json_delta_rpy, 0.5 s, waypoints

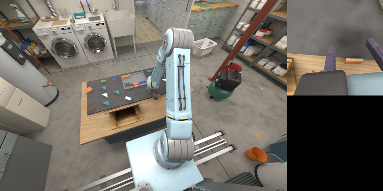R 534 -65 57, 39 -1 -92, 31 -94 14, 61. Base. Camera 10 160 744, 57 -19 -80, -32 -95 0

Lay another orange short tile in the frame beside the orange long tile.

{"arm": {"position": {"x": -67.9, "y": -35.3, "z": -7.4}, "rotation": {"roll": 8.3, "pitch": -3.1, "yaw": -16.6}}, "base": {"forward": 0.0, "left": 0.3, "turn_left": 0.0}}
